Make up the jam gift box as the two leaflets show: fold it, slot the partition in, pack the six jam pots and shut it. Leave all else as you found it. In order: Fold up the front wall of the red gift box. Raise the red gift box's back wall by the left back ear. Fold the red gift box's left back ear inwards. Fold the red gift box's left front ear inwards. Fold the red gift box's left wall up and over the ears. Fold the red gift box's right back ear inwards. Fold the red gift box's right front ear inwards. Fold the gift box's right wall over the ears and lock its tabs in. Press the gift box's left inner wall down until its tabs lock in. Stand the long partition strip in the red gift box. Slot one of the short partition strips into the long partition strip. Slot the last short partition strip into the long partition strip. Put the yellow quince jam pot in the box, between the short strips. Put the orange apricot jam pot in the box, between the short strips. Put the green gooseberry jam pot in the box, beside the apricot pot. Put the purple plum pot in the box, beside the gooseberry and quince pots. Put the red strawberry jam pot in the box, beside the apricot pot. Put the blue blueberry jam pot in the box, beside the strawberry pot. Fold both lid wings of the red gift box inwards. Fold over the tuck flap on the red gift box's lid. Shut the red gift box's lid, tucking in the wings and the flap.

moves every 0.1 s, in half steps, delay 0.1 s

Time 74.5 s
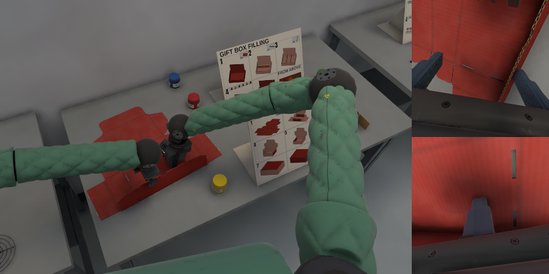C552 R476771418483598488579521558000e589649401 L452753402481594529552534422110e355662334

L497500504
hold
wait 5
L501498496
L504498491
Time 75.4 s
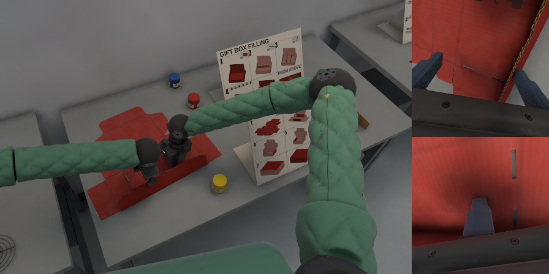C552 R476771418483598488579521558000e589649401 L452753402481594529552534422110e355662334

L507496485
L508498483
L508500483
L508500483
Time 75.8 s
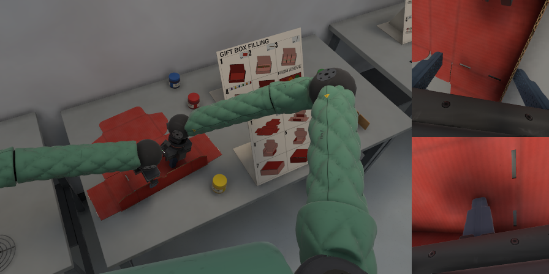C552 R476771418483598488579521558000e589649401 L454753399481594529552534422110e355662334

L508502483
L509502486
L509502488
L506500491
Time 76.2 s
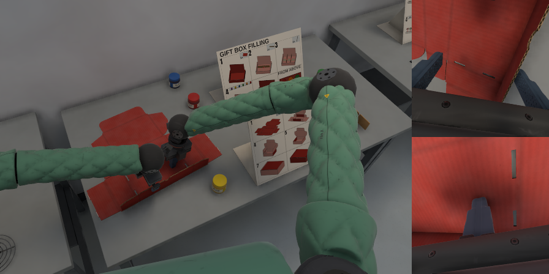C552 R476771418483598488579521558000e589649401 L456754396481594529552535422110e356663334

L503500495
hold
L498498498
hold
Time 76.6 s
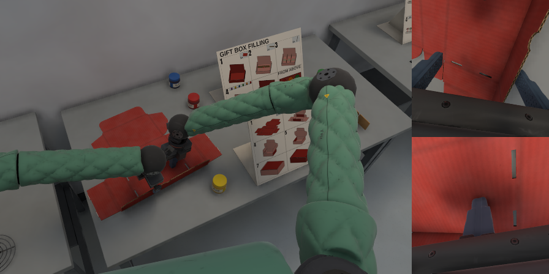C552 R476771418483598488579521558000e589649401 L456754396481594529552535422110e356663334

hold
hold
L497498504
L494496507
L492494511
